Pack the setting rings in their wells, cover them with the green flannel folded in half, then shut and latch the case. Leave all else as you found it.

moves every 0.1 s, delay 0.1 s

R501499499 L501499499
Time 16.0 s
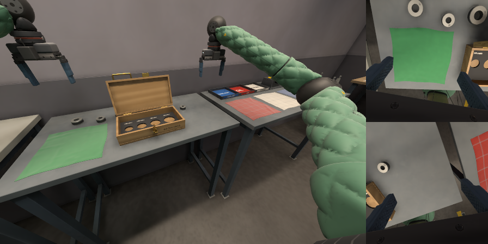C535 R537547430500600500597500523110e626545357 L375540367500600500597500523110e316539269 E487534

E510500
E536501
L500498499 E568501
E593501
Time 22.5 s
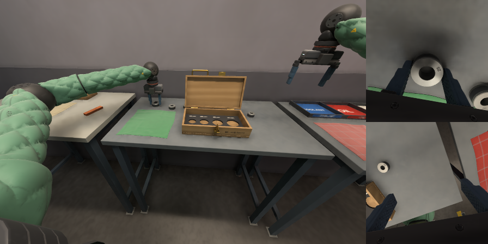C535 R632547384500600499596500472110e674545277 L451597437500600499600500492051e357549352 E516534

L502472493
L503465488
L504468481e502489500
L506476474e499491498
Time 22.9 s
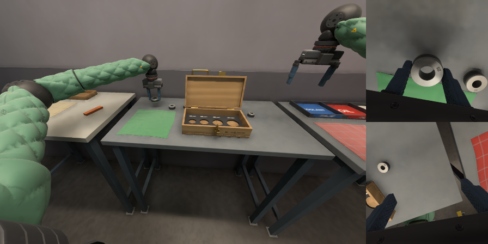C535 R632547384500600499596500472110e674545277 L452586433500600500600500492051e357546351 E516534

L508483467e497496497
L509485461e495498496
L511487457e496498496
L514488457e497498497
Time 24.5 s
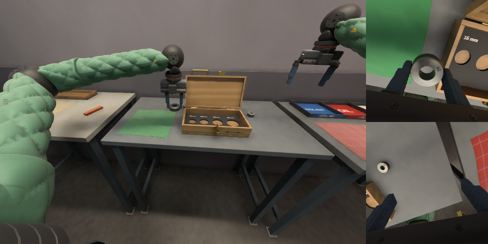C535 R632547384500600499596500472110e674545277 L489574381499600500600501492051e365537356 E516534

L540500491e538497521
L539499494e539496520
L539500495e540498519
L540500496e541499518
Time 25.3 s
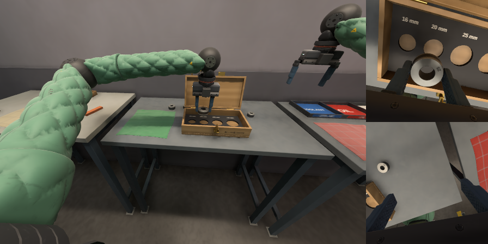C535 R632547384500600500596500472110e673545277 L524577377499600499600501492051e397532371 E516534

L536510503e539507512
L533511504e537508511
L524509504e528508508
L515506502e519507505
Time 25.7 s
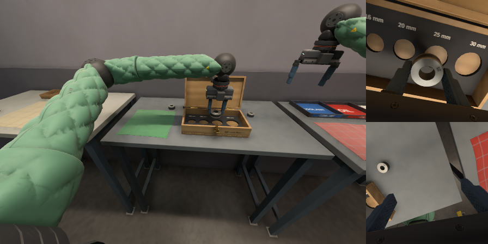C535 R632547384500600500596500472110e673545277 L539582379499600499600501492051e412532375 E516534

L506502501
hold
hold
hold
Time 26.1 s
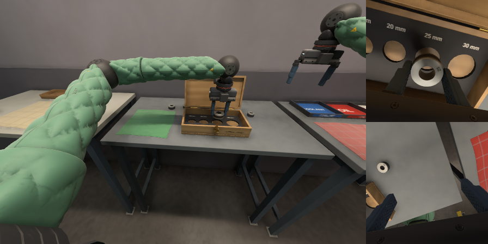C535 R632547384500600500596500472110e673544277 L542583379499600499600501492051e416533376 E516534

hold
hold
L498498499
L497498499
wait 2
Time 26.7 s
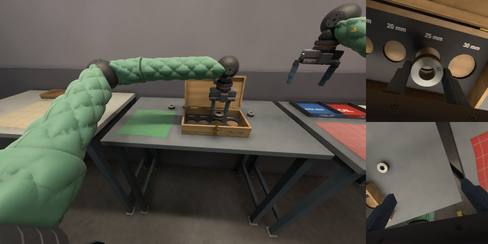C535 R632547384500600500596500472110e673545277 L541583379499600499600501492051e415533376 E516534

hold
L499499500
L499501500
L499503499
L499503499
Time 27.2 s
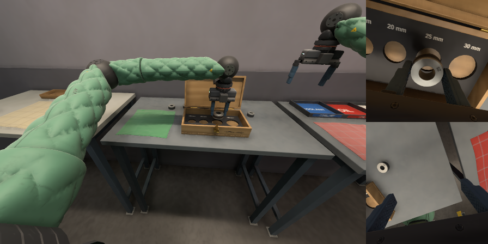C535 R632547384500600500596500472110e673545277 L541584380499600499600501492051e415534376 E516534

L500503499
L500503499
L500503499
L499503499
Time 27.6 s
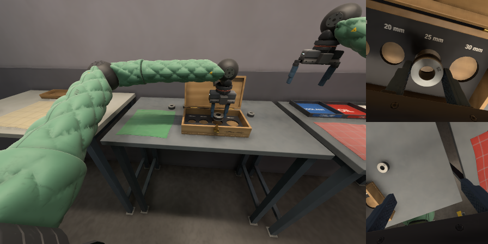C535 R632547384500600500596500472110e673545277 L542586379499600499600501492051e416535376 E516534

L499503499
L499503499
L499503500
L500504500
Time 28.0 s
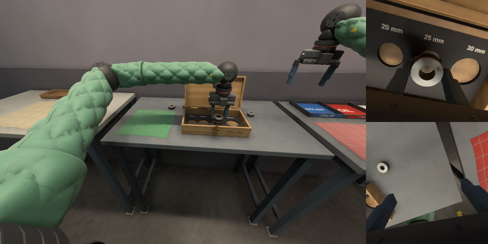C535 R632547384500600500596500472110e673544277 L542588379499600499600501492051e416536377 E516534

L499503499
L499501499
L499500500
L499501500
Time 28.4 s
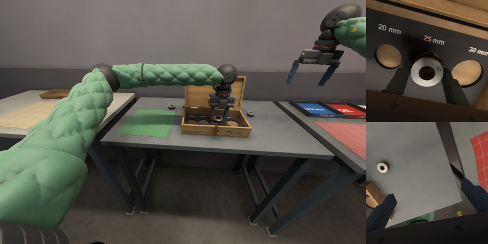C535 R632547384500600500596500472110e673544277 L542591379499600499600501492051e416537377 E516534

L499501499
L499500499
L499500499
L499500499
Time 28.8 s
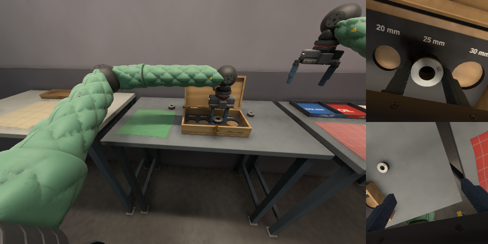C535 R632547384500600500596500472110e673544277 L542592379499600499600501492051e416538377 E516534

L499500499
L499500499
L498501499
L498501499
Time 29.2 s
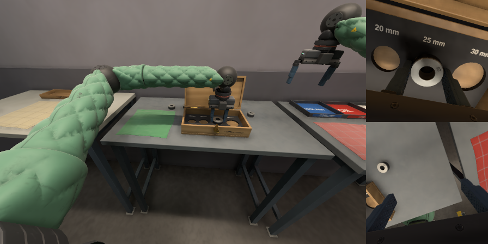C535 R632547384500600500596500472110e673545277 L542593379499600499600501492051e416538377 E516534

L499500500
L499500500
L499498499
hold
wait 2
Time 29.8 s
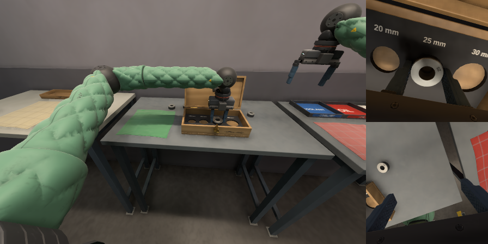C535 R632547384500600499596500472110e673545277 L542593379499600499600500492051e416539377 E516534

hold
hold
L499499499500500499514
L499499499500500499512
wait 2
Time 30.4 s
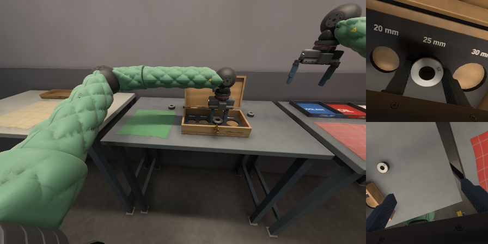C535 R632547384500600500596500472110e673545277 L542593379500600500600500492052e415539377 E516534

hold
hold
L499492500
L499485500
L497476500
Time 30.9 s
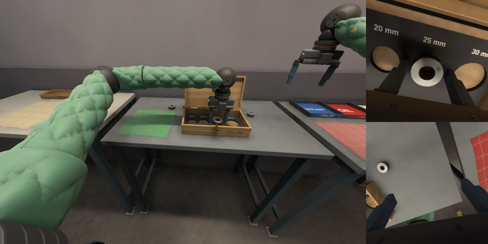C535 R632547384500600500596500472110e673545277 L542593380500600499600500492063e416539377 E516534

L493470500
L481470498
L469475496
L461481496e469496492
